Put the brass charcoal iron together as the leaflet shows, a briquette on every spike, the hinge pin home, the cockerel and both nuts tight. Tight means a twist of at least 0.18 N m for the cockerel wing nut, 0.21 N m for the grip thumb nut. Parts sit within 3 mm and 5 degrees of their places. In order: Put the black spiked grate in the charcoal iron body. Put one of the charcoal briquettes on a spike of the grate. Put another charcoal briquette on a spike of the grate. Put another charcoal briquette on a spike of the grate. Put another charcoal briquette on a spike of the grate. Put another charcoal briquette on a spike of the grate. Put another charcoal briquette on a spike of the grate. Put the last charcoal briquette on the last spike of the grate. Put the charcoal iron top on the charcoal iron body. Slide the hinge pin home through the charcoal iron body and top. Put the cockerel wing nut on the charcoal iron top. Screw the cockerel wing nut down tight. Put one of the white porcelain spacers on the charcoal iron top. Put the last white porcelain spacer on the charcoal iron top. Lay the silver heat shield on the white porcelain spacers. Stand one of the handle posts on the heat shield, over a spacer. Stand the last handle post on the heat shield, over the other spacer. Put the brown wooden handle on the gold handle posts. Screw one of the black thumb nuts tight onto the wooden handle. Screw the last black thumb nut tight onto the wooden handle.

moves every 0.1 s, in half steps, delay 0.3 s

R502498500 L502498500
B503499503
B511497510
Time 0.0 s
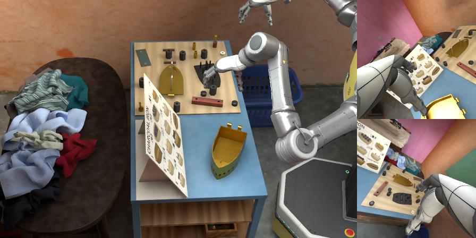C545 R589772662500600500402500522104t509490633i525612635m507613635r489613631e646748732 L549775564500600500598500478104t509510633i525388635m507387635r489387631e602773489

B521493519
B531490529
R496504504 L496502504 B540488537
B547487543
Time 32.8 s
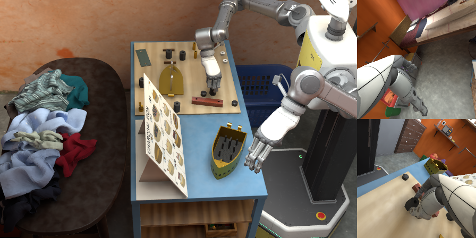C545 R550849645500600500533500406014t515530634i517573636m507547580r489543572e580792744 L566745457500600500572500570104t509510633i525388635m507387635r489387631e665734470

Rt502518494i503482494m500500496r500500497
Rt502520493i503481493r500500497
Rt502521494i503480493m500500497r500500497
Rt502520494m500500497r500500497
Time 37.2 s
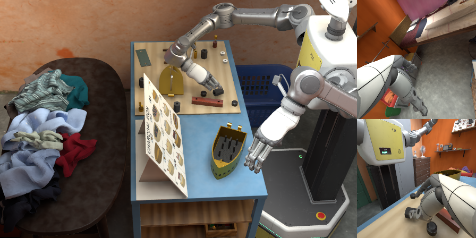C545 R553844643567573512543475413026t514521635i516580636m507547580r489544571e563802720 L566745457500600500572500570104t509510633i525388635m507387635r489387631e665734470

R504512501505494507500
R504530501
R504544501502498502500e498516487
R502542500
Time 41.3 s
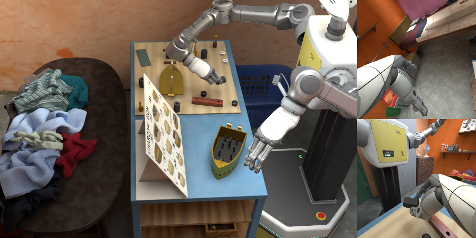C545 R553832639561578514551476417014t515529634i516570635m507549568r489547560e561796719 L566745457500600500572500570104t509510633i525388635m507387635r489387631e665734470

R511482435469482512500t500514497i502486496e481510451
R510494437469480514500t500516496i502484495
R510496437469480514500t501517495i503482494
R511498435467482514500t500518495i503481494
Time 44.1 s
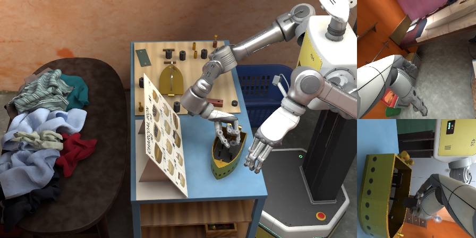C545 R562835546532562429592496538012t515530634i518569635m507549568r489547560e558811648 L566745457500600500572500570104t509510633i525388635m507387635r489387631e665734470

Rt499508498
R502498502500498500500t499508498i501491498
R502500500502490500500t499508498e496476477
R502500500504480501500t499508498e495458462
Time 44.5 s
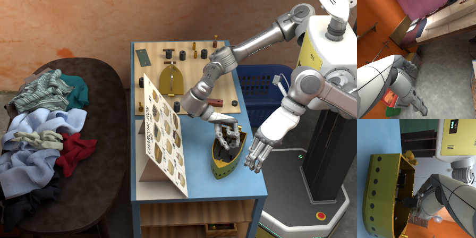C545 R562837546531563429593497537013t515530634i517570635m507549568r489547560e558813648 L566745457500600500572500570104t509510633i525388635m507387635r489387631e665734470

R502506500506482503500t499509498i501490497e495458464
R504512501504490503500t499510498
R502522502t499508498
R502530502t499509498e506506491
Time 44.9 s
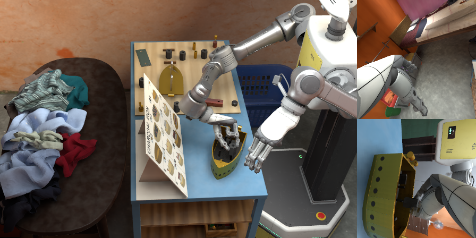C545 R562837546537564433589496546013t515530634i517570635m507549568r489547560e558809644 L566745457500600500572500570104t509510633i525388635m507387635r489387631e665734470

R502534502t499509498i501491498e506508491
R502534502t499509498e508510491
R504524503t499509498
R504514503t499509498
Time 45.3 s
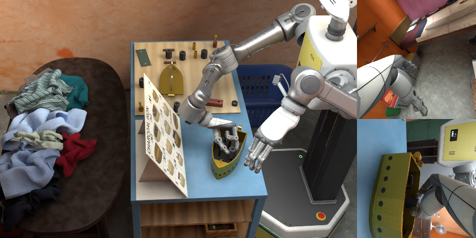C545 R562843546539565435588496548013t515529634i516569635m507549568r489547560e558807642 L566745457500600500572500570104t509510633i525388635m507387635r489387631e665734470

R502506502t499509498
Rt499509498
Rt499509498
Rt499509498
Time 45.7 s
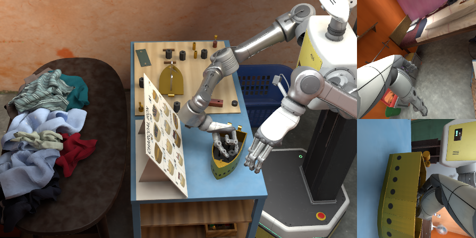C545 R562848546539565435588496548013t515530634i516570635m507549568r489547560e559809641 L566745457500600500572500570104t509510633i525388635m507387635r489387631e665734470

Rt499506498i501493498
Rt500502500i501498500
Rt500499500i500501500
hold
Rt500499500i500501500
Rt500499500
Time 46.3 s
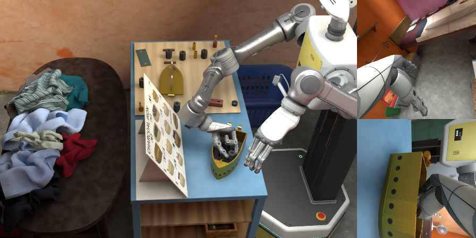C545 R562848546538565435588496548014t515529634i516571636m507549568r489547560e559810641 L566745457500600500572500570104t509510633i525388635m507387635r489387631e665734470

Rt500498500i500502500
hold
Rt500499500i500502500m500499502r500499502
Rm500499506r500499506
R502494502m500499506r500499506
R502474502m500500507r500499506
R501448504r500499505
R500430512500502498500m499501504r500499504
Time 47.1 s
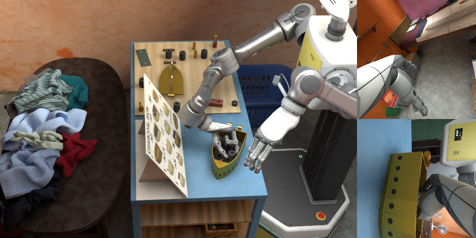C545 R562848546538565435588496548018t515526634i516574636m507548570r489545563e559810641 L566745457500600500572500570104t509510633i525388635m507387635r489387631e665734470

R497428524502506498500m499500502e481474527
R491452545507514497500m500500502r500499501e477486553
R485478566511520494500e481502576
R478496590514526492500m500500502e485518597
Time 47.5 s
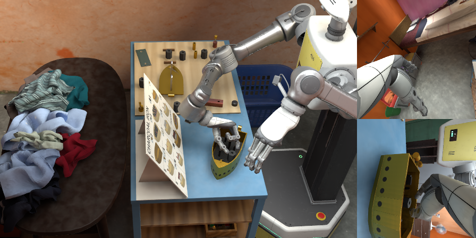C545 R562839546538565434588496547018t515526634i516575636m507548577r489544570e557807643 L566745457500600500572500570104t509510633i525388635m507387635r489387631e665734470

R476498603514530491500e490518612
R475498609516532491500e495512617
R473496609516532491500e502504615
R473498607518532491500e509502612
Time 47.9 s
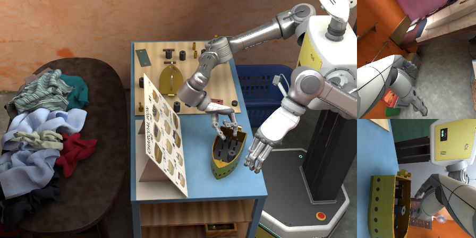C545 R558833559531569435594491534018t515526634i517575636m507547579r489543571e553806659 L566745457500600500572500570104t509510633i525388635m507387635r489387631e665734470

R473498607518532491500e514498607
R473498609518532491500e518492605
R473498607516532491500e521482602
R473498607516532491500e526482597
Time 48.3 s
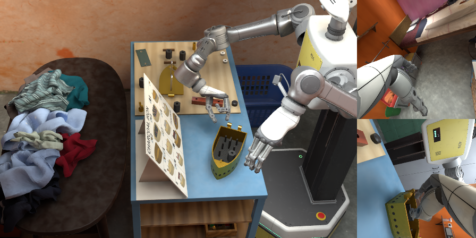C545 R552833581519576437598483509018t515526634i517575636m507547580r489543571e553808685 L566744457500600500572500570104t509510633i525388635m507387635r489387631e665733470

R473496607518530493500e531480592
R473496607518530493500e534478586
R473498605518532491500e537476583
R471498606518534491500e538474577
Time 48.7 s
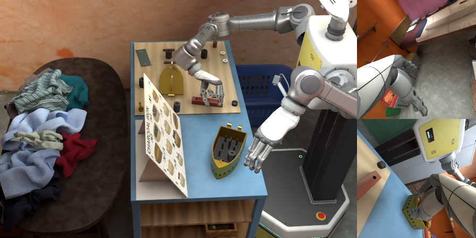C545 R545833604509582444596477483018t515526634i517575636m507547580r489543571e558805708 L566745457500600500572500570104t509510633i525388635m507387635r489387631e665734470

R471498606518532491500e541470573
R471496606518532493500e540464567
R473498605518532493500e543464563
R471498604518532493500e540464555
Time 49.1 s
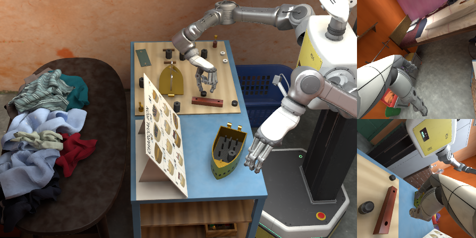C545 R539833626502588453587476458018t515526634i517575636m507547580r489543571e566800726 L566745457500600500572500570104t509510633i525388635m507387635r489387631e665734470

R471498604518532491500e539468548
R471498606518532491500e535464541
R471498606518532493500
R469498604518532493500
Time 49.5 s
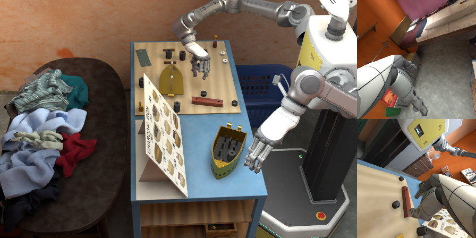C545 R533833649497594465573478436018t515526634i517575636m507547580r489543571e575792740 L566745457500600500572500570104t509510633i525388635m507387635r489387631e665733470

R469498604518534493500
R469498604520534494500
R471498604520532494500
R472498602518532493500e516476513
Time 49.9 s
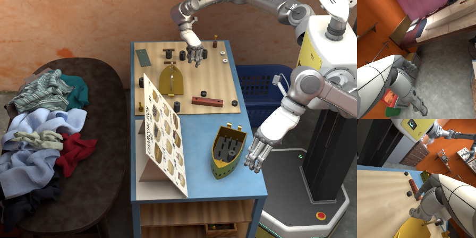C545 R526833671496597478555483418018t515526634i517575636m507547580r489543571e583785749 L566745458500600500572500570104t509510633i525388635m507387635r489387631e665734470

R473502599518530493500e514478511
R478514581515526495500e507488505
R484530560511520496500e500504500
R488542538507512497500e496514497 Le493506497
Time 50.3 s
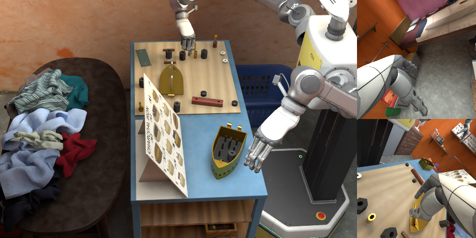C545 R519833694497600491533492406018t515526634i517575636m507547580r489543571e589780753 L566744458500600500572500570104t509510633i525388635m507387635r489387631e665734470

R496546520504506499500
R499532506
R502510500
hold
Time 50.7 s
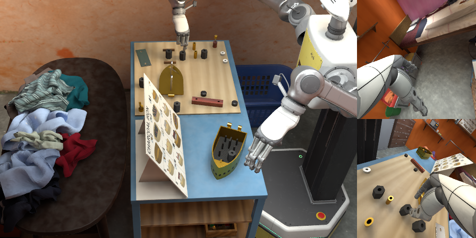C545 R515839708501600499518499402018t515526634i517575636m507547580r489543571e590780754 L566744458500600500572500570104t509510633i525388635m507387635r489387631e665733470

hold
hold
hold
hold
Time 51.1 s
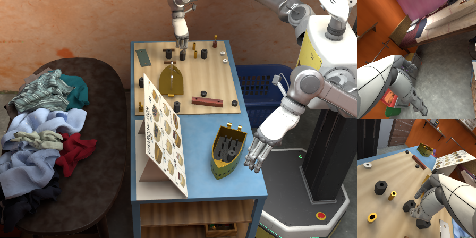C545 R515843709501600500517500401018t515526634i517575636m507547580r489543571e590781754 L566744458500600500572500570104t509510633i525388635m507387635r489387631e665734470

R500498498
hold
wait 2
R502508500500504502500t500498500i500502500
R500516500500508502500
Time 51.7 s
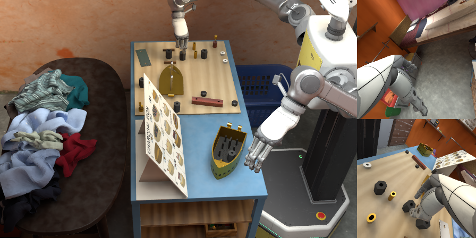C545 R515843708501600500517500401018t515526634i517575636m507547580r489543571e590781754 L566744458500600500572500570104t509510633i525388635m507387635r489387631e665734470

R502526500
R502530500500504500500
R502520500
R502506500
hold
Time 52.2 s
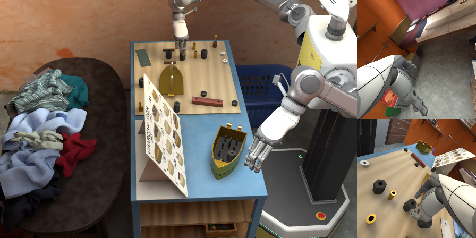C545 R515846708500600500514500401021t514525634i517576636m507547580r489543571e591783754 L566744458500600500572500570104t509510633i525388635m507387635r489387631e665734470

hold
hold
Rt500502500i499497499
Rt501505500i500494499
hold
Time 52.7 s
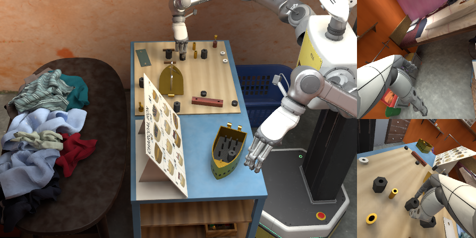C545 R515849708500600500513500401021t514524634i517576636m507547580r489543571e591784754 L566744458500600500572500570104t509510633i525388635m507387635r489387631e665734470

Rt501504500i500496500
Rt501504500i500497500
Rt500499500i500501500
Rt500507498i501494498m500500499r500500499
Rt501514496i502486496m500500496r500500497
Rt501519494i502482494r500500497
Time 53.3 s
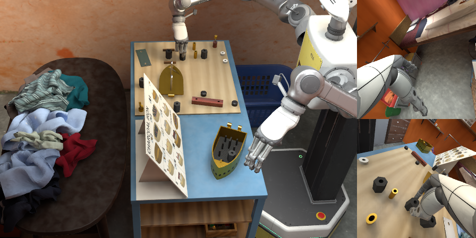C545 R515849708500600500513500401014t515529634i516571635m507547580r489543571e591784754 L566744458500600500572500570104t509510633i525388635m507387635r489387631e665734470

Rt501518495m500500497r500500497
Rt501518495m500500497r500500497
Rt501518495i503483495m500500497r500500497
Rt501518495m500500497r500501497
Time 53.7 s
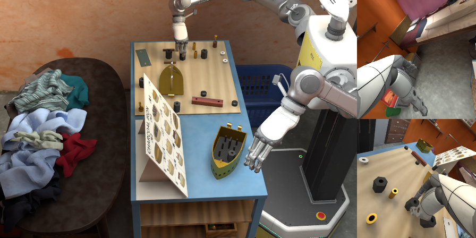C545 R515849708500600500513500401011t515531634i517570635m507548577r489543568e591784754 L566744458500600500572500570104t509510633i525388635m507387635r489387631e665734470

R502488500t501518495m500500497r500501497
R503476496t501518495m500500497r500501497
R505454487t501518495m500500497
R510436471t501517494i502482494m500500497r500501498
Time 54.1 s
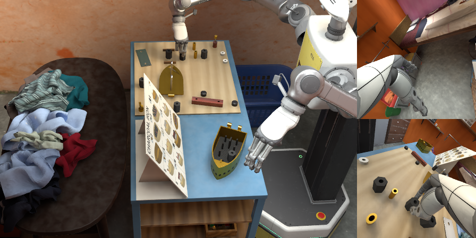C545 R515849708500600500513500401011t515531634i517570635m507548574r489544565e591784754 L566744458500600500572500570104t509510633i525388635m507387635r489387631e665734470

R516426448t501517494m500501497e500466502
R522426429t501517495r500502499e496468499
R526440411t501517495e489474496
R527462401t501517495
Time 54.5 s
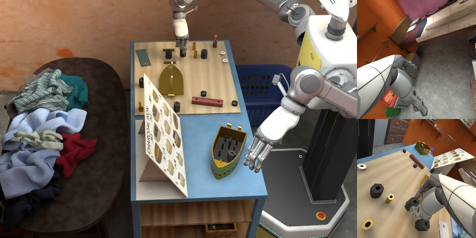C545 R516840705500600500513500401011t515532634i517570635m507548570r489545561e591781755 L566744458500600500572500570104t509510633i525388635m507387635r489387631e665734470

R531482396t501518495
R531492396t501518495
R531498396t501518495
R530498398498502502500t500517495
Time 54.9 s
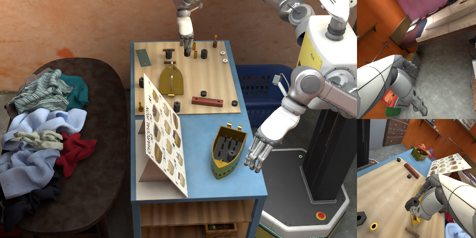C545 R520829688500600501513501401012t515531633i516570635m507549568r489547560e590775754 L566745458500600500572500570104t509510633i525388635m507387635r489387631e665734470

R533500396t500517495
R533498396t500518495e460514466
R531498396t500518495e453510458 Le494502497
R531498396t500518495
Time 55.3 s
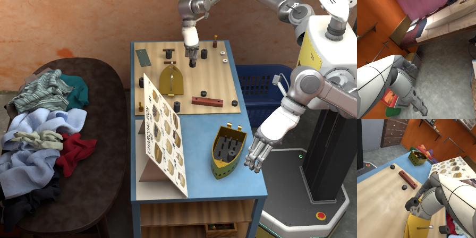C545 R526828666500600501512501401012t515531634i516570635m507549568r489547560e584777750 L566745458500600500572500570104t509510633i525388635m507387635r489387631e665734470

R530500398t500517495i503482494
R530498398t500517494
R530500398t500518494
R530498398498502500500t500518495
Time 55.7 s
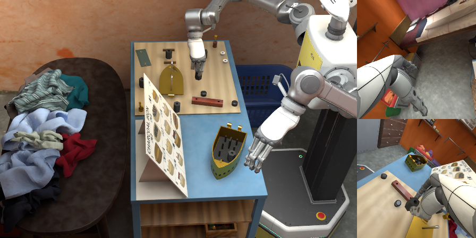C545 R532828644500600501512501401011t515531634i516570635m507549568r489547560e574780741 L566745458500600500572500570104t509510633i525388635m507387635r489387631e665734470

R530498398t500517495
R530498400t500517495e454508424
R530500398t500518495e455508416
R530500398t500518495e460514413
